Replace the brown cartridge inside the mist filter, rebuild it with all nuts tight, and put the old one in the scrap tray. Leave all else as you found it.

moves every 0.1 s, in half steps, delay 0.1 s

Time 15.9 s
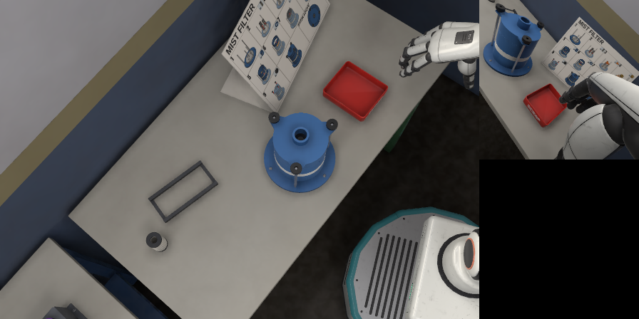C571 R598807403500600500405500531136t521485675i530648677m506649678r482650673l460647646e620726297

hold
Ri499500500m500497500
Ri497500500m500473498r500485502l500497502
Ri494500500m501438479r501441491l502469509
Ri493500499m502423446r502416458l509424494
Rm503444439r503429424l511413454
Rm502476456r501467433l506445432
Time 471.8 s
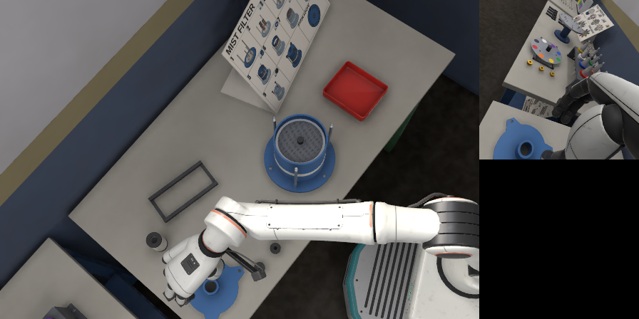C571 R446809278500600500418500442061t521525677i534607678m509607678r486557594l470556585e573738293

R528430533500496500500
R540444549500494500500
R548462564501494498500
R552482570499494498500
R554496570499494498500
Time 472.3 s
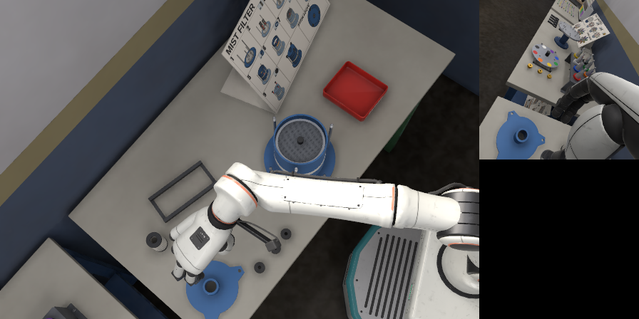C571 R456796291499600500421499438061t521525677i534607678m509607678r486557594l470556585e581734296

R554502572
R552502572501496498500
R552500570501494498500
R552498570501494498500
R554498570501494498500
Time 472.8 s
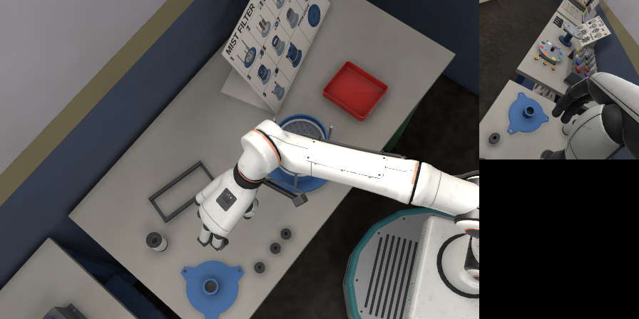C571 R470796311498600500424499435061t521525677i534607678m509607678r486557594l470556585e589731300

R554500570501494496500
R554502572501496496500
R551504574501496498500
R551504574501494498500
R549504573501494496500
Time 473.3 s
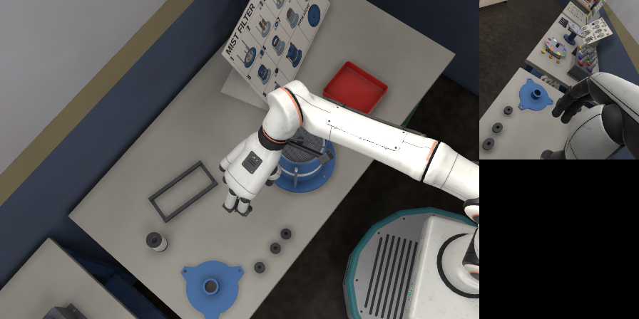C571 R484796331498600500428499431061t521525677i534607678m509607678r486557594l470556585e593731304

R547502572501496496500
R550500571501496498500
R553500568501494498500
R553500568501494498500
R550500569501496496500
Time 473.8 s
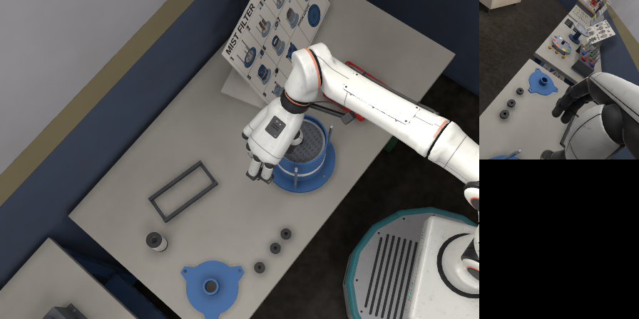C571 R497796350498600500431499428061t521525677i534607678m509607678r486557594l470556585e594732310

R550502569499496496500
R547504566
R541506558501500498500
R533510543
R522514525
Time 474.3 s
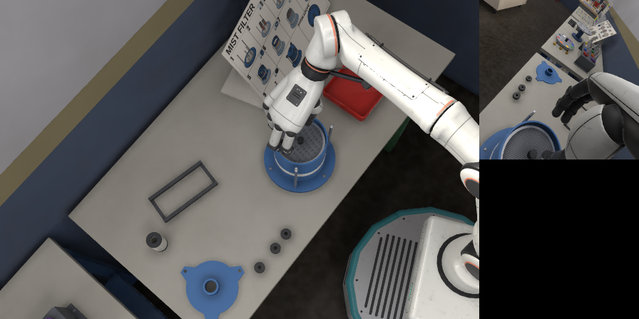C571 R509797366499600500432499427061t521525677i534607678m509607678r486557594l470556585e595734317

R509514511
R501510502
R501504498
hold
hold
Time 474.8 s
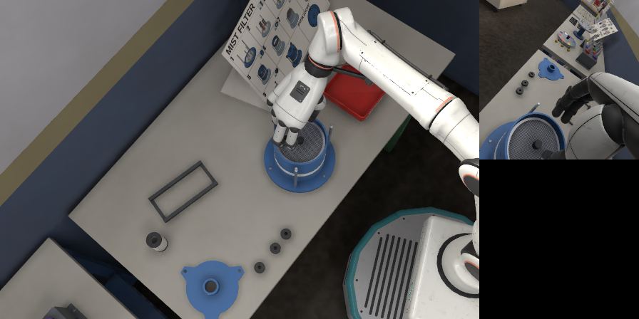C571 R510800368500600500432500427061t521525677i534607678m509607678r486557594l470556585e594734318

hold
hold
hold
R501500496
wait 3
Rt500498501i500505500m500501500
Rt500480502i500525497m500514499r499500508l500499502
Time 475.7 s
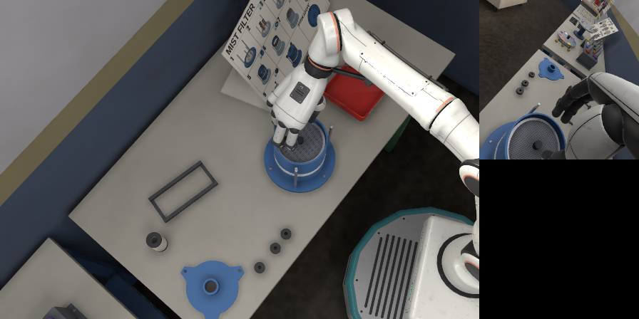C571 R509800367500600500432500427062t521525677i534608678m509607678r486557594l470556585e594734317

Rt500452494i499553486m499538493r497515539l501497519
Rt500434478i497561477m497559482r494563563l495528557
Rt497446473i496549474m497560473r494614544l488589554
Rt496469478i497527481r498609509l484619513
Rt501490490m499519487r503566486l486592477
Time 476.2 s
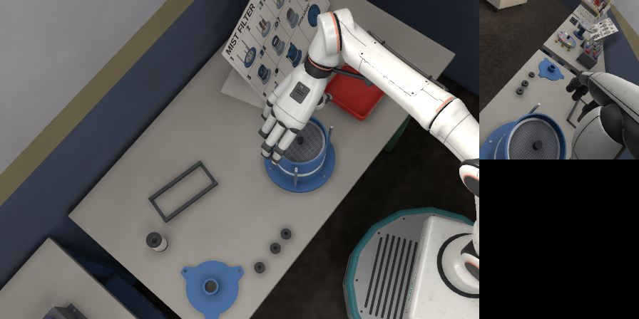C571 R509800367500600500432500427136t518451653i530681651m506679653r480661656l458637647e594734317

Rt503496495m499506495r503523488l499537475
Rr501508495l501512486
Rl502506492
hold
hold
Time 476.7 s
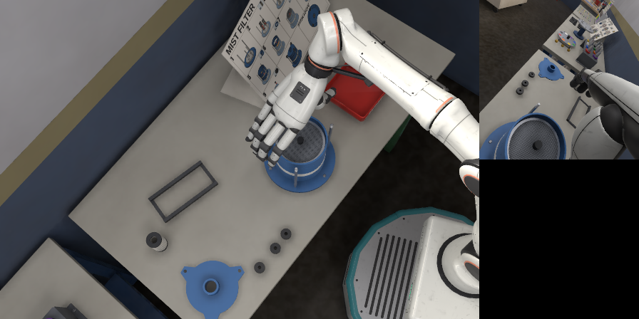C571 R509800367500600500432500427136t521447649i530684647m506685648r482686643l455680615e594734317

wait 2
R502500499t500505504i500495506m500495506r500495506l502495506
R502504499t500510509i500490511m500490511r500489511l504490512
R504508499t500512512i500488512m500488512r500488512l504488513
R504508499t500511510i500487512m500487512r500487512l502489511
R504508499t500510507i500487511m500487511r500488510l501493507
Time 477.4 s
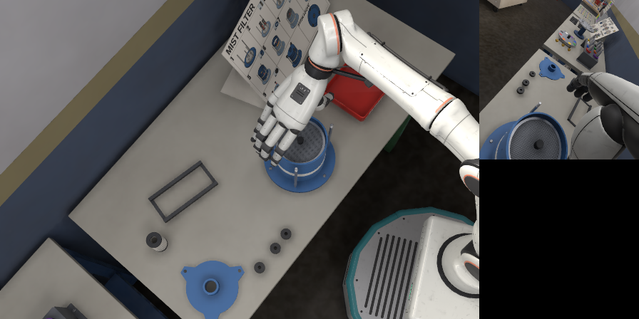C571 R510802367500600500432500427136t521459660i530672660m506673662r482673656l460664633e594734317

R504510499t500511506i500488510m500488510r500488510l500494505
R504510499i500494504m500494504r500495504
R504510499t500505503i500496503m500496503r500496503
R504508499t500502502
R504508501t500502501m500499501
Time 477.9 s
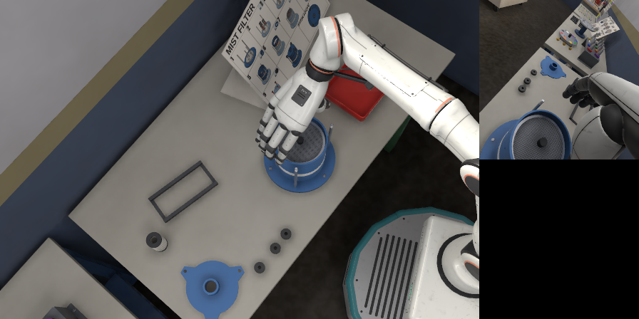C571 R511805368500600500432500427136t521471668i529661670m506661671r482662666l460658638e595734317

R502510499t500499499i500497501m500498500
R501510498t500496497i501500500m500500499
R501510498t500501501
R502510499t501502501i500501499m500501500
R503510497t503503502
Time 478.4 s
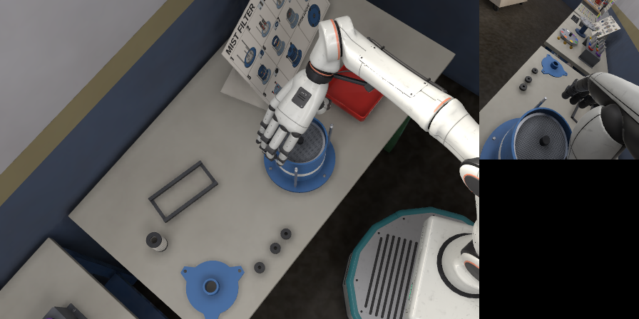C571 R511808368500600500432500427136t521472668i530660670m506660671r482661666l460658638e594734318

R503510497t500501501
R502510499t499500500
R502508499
R502508499
R502510499
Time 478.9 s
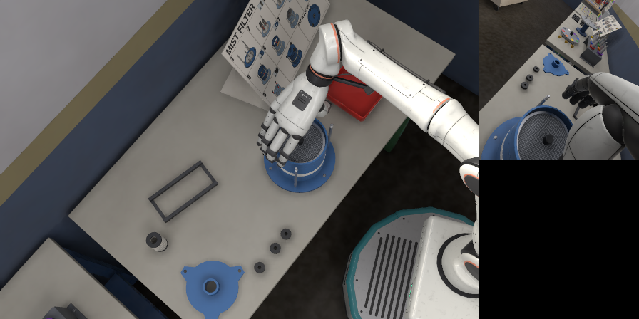C571 R511811367500600500432500427136t522473669i530659670m506661671r482661666l460658638e594734318

R501510498
R501510498
R502510499
R502510499
R502508501
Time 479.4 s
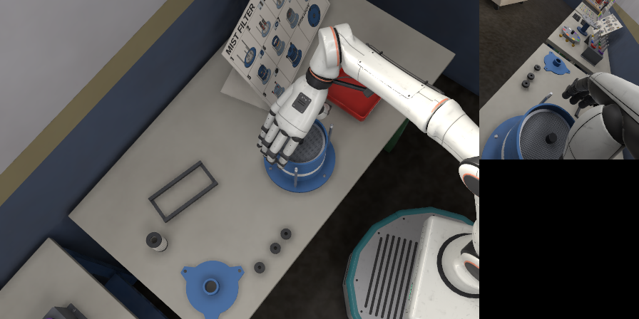C571 R511814367500600500432500427136t522473669i530659670m506661671r482661666l460658638e594734318

R502508501
R502510499
R501510498
R501510498
R501510498
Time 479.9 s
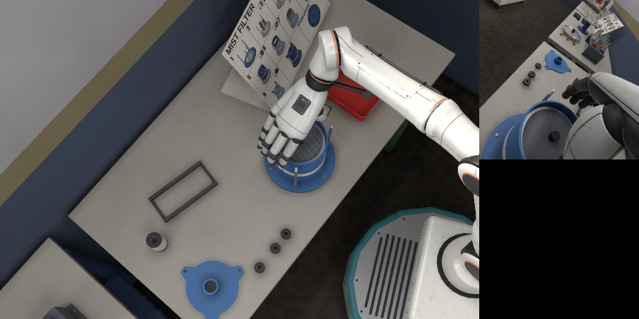C571 R511817368500600500432500427136t522473669i530659670m506661671r482661666l460658638e594734318

R501508498
R501508498
R502510499
R502508499
hold
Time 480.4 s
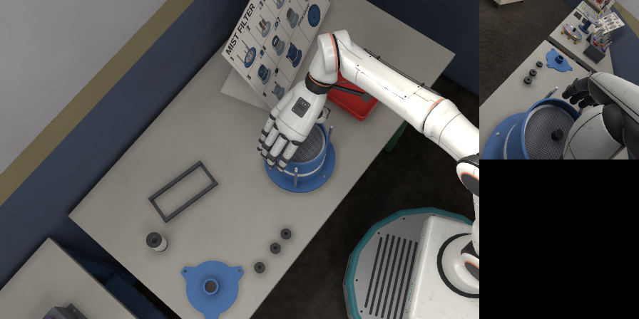C571 R510820367500600500432500427136t522473669i530659670m506661671r482661666l460658638e593735319

hold
hold
R504498501
R506500502
hold
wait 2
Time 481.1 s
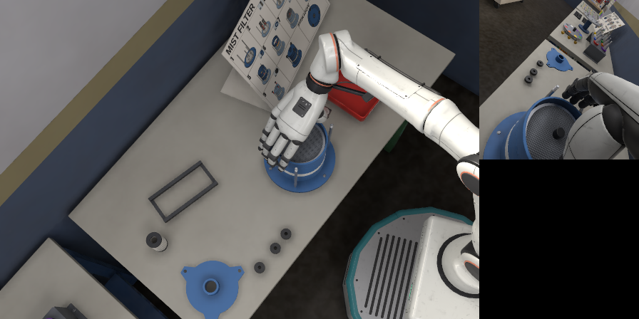C571 R511820368500600500432500427136t522473668i530659670m506661671r482661666l460658638e594735319

Rt500506504i500496503m500494504r500494504l500495504
Rt500511507i500490507m500489507r500489507l500490507
Rt500512507i500489507m500488506r500488506l500489507
Rt500512505i500487505m500487503r500487503l500490506
Rt500514502m500488500r500488501l500491505
Rt500508502i500496501m500501500r500497500l500497502
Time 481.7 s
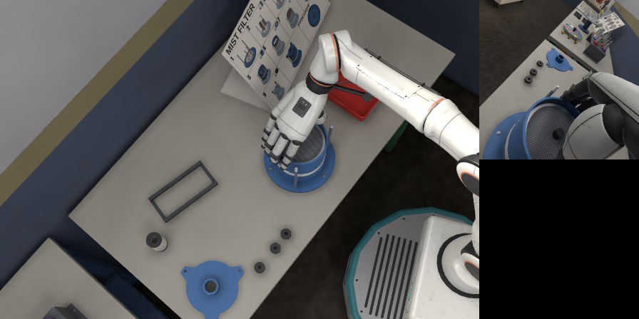C571 R511820368500600500432500427136t521482674i530649677m506646677r482643673l460643648e594735319

Rt500522506i500492503m500499501r500501500
R502500501t501535508i499486504m500494501
Rt501537507i499481505m500490501
Ri499477506m500489501r500499500
hold
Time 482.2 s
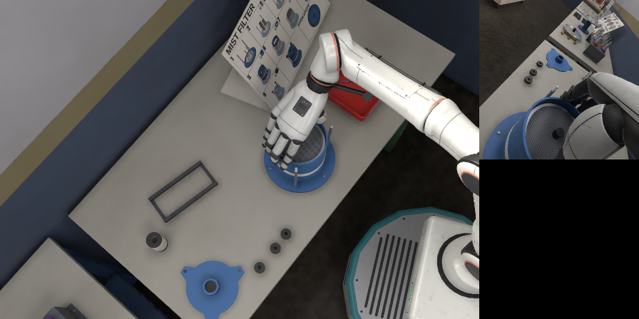C571 R511820368500600499432499427136t522486676i530651676m505647678r482644673l460643648e594735319

Rt500535506i499479506
hold
R502500501t501543506i498475506m501490501
R502498501t501546506m501489501
R502494501i498475506
R502492499
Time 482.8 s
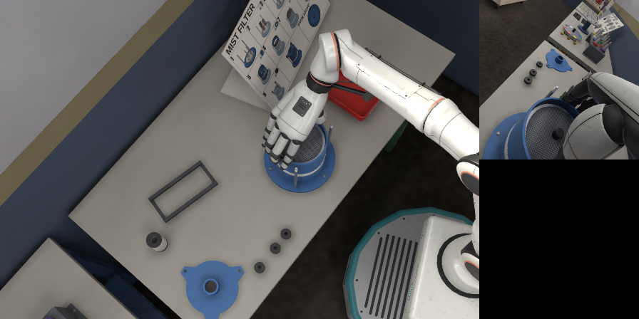C571 R511820368500600499432499427136t521486676i530651676m506647678r482643673l460643648e594735319

R501490498i498474506
R501488498
R502490499
R502490499
hold
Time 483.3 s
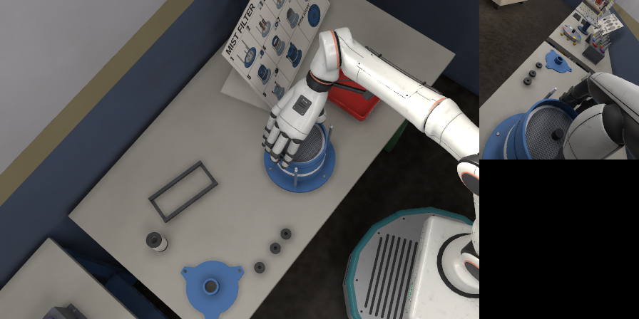C571 R511818368500600499432500427136t521487676i530648677m506647678r482643673l460643648e594734319

R500492500
Ri498478505m501487501
hold
hold
R502498499
R502500499
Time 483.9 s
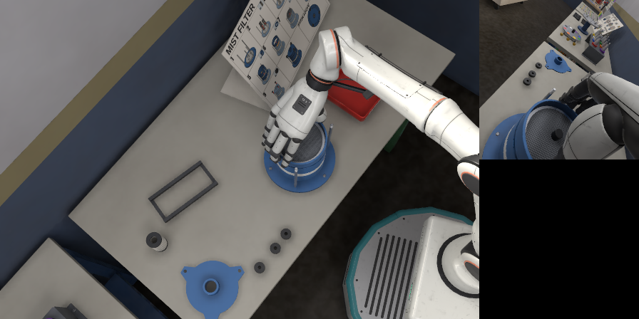C571 R511817368500600500432500427136t522488676i530647677m506647678r482643673l460643648e594734319

R502502499
R502504499
R502506499
hold
R502508499
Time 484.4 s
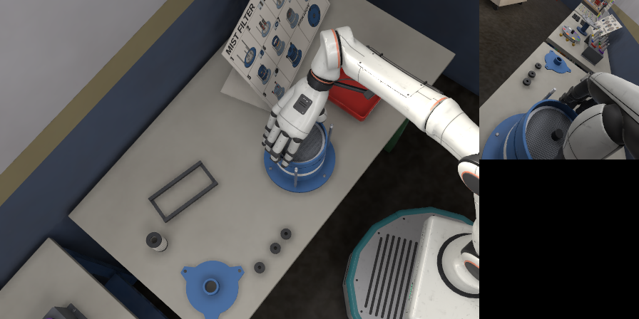C571 R511818368499600499432498427136t521488676i530647677m506647678r482643673l460643648e594734319

R502510499
R501512498
R501514498
R501498498502500499500
hold
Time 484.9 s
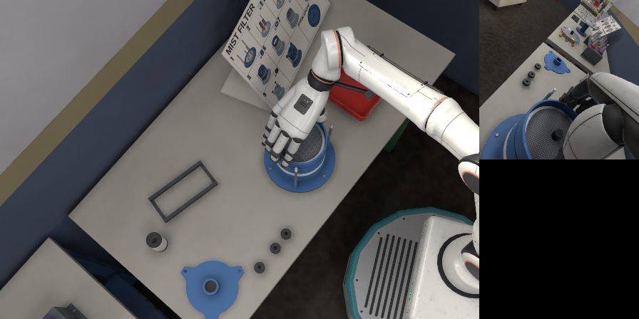C571 R511818368498600498432497427136t521488676i530647677m505647678r482643673l460643648e594735319

hold
hold
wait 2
R502500499
R502502501
R502502501501500498500
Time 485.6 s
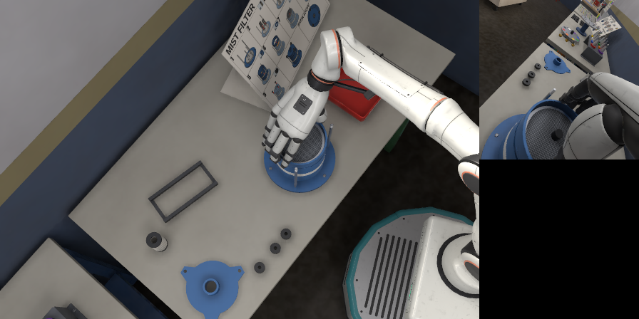C571 R511818368498600499432498427136t521488676i530647677m505648678r482643673l460643648e594734319

R502504501498500499500
hold
R502502499500500500500
R502502499500500500500
R502504499498500499500
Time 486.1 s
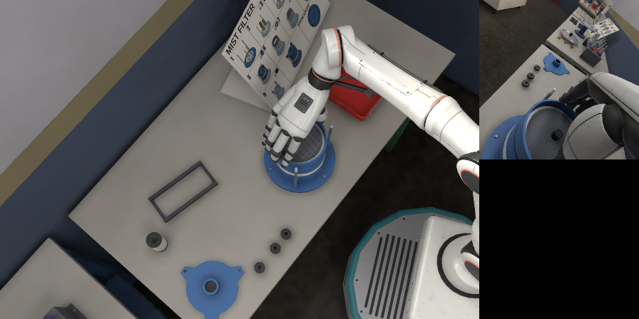C571 R511818368497600496432495427136t521488676i530647677m505647678r482643673l460643648e594735320

hold
R500502500
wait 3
Rt501523505i498489504m501492501
Rt500502500i500499500m500499500
Rt500499500i500501500m500501500r500501500l500501500
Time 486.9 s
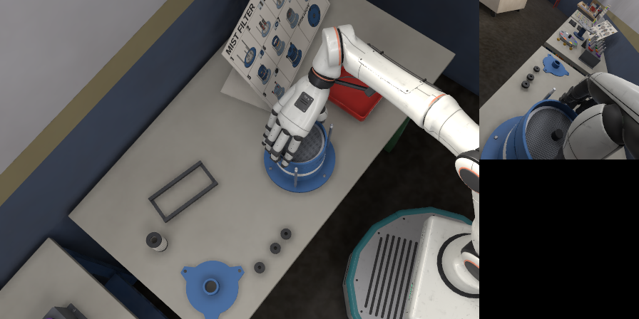C571 R511818368497600494432494427136t522487676i530647677m506648678r482643673l460643648e593735321

Rt500499500i500502500m500502500r500502500l500502499
R502500499t500499500i500504499m500503499r500503500
Rt500499500i500503499m500503499r500504500l500503498
Rt500492495i500508495m500508495r500512496l501507496
Rt500485491i500510494m500510494r500514494l501507495
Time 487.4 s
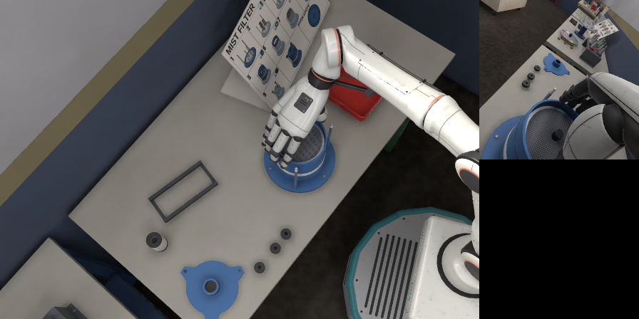C571 R511819368498600495432495427136t522484675i530651676m505651677r482647673l461644648e593735320

Rt500489494i500507495m500507495
Rt500496498m500503498l499506496
hold
Rl499506496
Rt500501499l499505496
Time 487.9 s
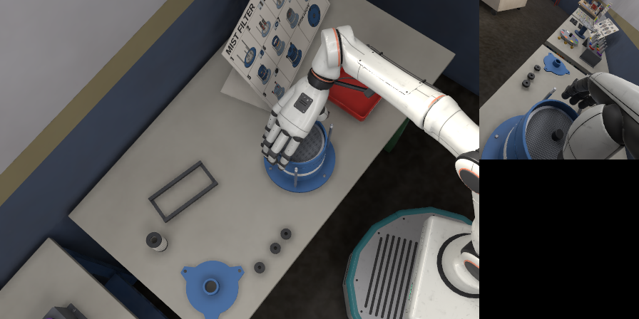C571 R511819368498600495432495427136t522473670i530659671m505659672r482660667l462650644e593735320

Rl499505496
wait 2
R502500499
R502504494502500499500
R502508492505500497500
R502508492507500498500
